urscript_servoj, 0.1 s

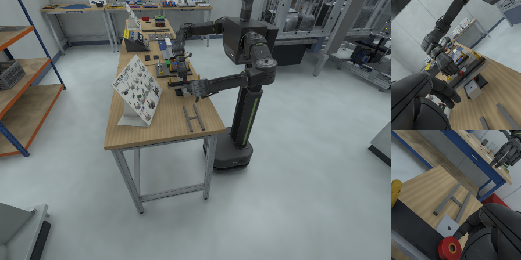R joints 81 27 -93 101 94 -49 -21, 445 48 1010, -2 1 -100, 0 100 2, 20, tips 14 18 104, 12 62 105, 5 37 58, -8 34 53, -18 34 48. L joints 82 77 -91 82 147 -80 -94, 445 355 1070, 0 -34 -94, -1 94 -34, 52, tips 13 -7 105, 20 -71 106, 6 -72 105, -9 -34 55, -18 -33 50. Torso joints 806. Base. Camera 655 1177 1595, -19 -71 -67, -97 23 2
servoj([1.4085, 0.4747, -1.6211, 1.7627, 1.6454, -0.8506, -0.3679]) # right
rq_move(193) # right
set_thumb([0.014, 0.018, 0.104]) # right
set_index([0.012, 0.062, 0.105]) # right
set_middle([0.005, 0.037, 0.058]) # right
set_ring([-0.008, 0.034, 0.053]) # right
set_little([-0.018, 0.034, 0.048]) # right
servoj([1.4232, 1.3456, -1.5830, 1.4392, 2.5654, -1.4045, -1.6490]) # left
rq_move(91) # left
set_thumb([0.013, -0.007, 0.105]) # left
set_index([0.020, -0.071, 0.106]) # left
set_middle([0.006, -0.072, 0.105]) # left
set_ring([-0.009, -0.034, 0.055]) # left
set_little([-0.018, -0.033, 0.050]) # left
set_torso([0.806])
set_base([0.000, 0.000, 0.0000])

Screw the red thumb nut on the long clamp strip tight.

servoj([1.4090, 0.4740, -1.6215, 1.7618, 1.6450, -0.8509, -0.3672]) # right
rq_move(183) # right
set_thumb([0.005, 0.017, 0.104]) # right
set_index([0.020, 0.063, 0.105]) # right
set_middle([0.005, 0.037, 0.057]) # right
set_ring([-0.008, 0.034, 0.052]) # right
servoj([1.4229, 1.3446, -1.5830, 1.4375, 2.5655, -1.4050, -1.6495]) # left
rq_move(90) # left
set_index([0.020, -0.072, 0.106]) # left
set_ring([-0.009, -0.034, 0.056]) # left
set_little([-0.017, -0.033, 0.050]) # left
set_base([0.000, 0.000, 0.0001])
